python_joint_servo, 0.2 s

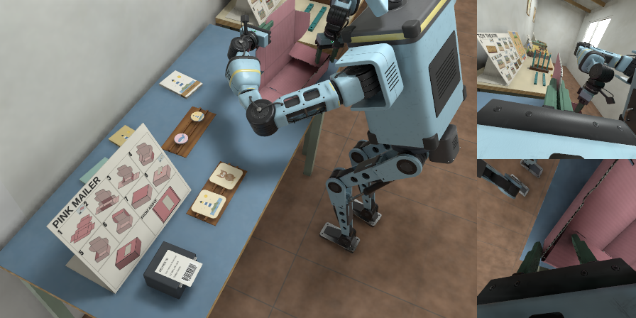R joints 117 33 -103 133 -102 77 -39, 344 -92 875, 6 8 -100, 63 77 10, 59. L joints 86 48 -58 99 -30 46 -70, 522 84 1077, 2 -100 -1, -100 -2 7, 3. Torso joints 408. Base. Camera -254 1346 2041, 38 -52 -77, -81 -59 0
right.servo_j([2.050, 0.583, -1.798, 2.324, -1.787, 1.339, -0.687])
right.gripper.move(0.059)
left.servo_j([1.498, 0.834, -1.010, 1.730, -0.526, 0.810, -1.225])
left.gripper.move(0.003)
torso.move(0.408)
base.move(0.000, 0.000, 0.000)

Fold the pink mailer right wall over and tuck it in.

right.servo_j([2.038, 0.577, -1.804, 2.308, -1.785, 1.342, -0.671])
left.servo_j([1.499, 0.833, -1.011, 1.728, -0.526, 0.812, -1.223])
left.gripper.move(0.005)
